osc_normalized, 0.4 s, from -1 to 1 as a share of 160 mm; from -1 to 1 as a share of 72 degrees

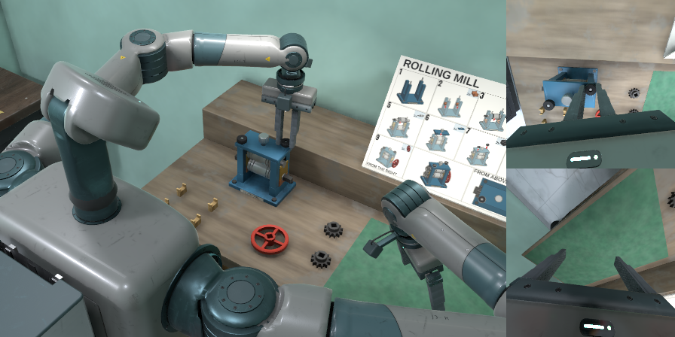R 506 -405 118, 25 -23 -94, 67 74 0, 120. L 714 51 166, 0 1 -100, 19 -98 -1, 26. Base. Camera -285 -491 1008, 65 42 -64, 55 -84 1

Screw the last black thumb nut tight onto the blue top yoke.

[0.000, 0.000, 0.000, 0.000, 0.000, 0.000, -0.88, -0.003, 0.000, -0.001, 0.000, -0.001, -0.661, 1.00, 0.000, 0.000, 0.000]
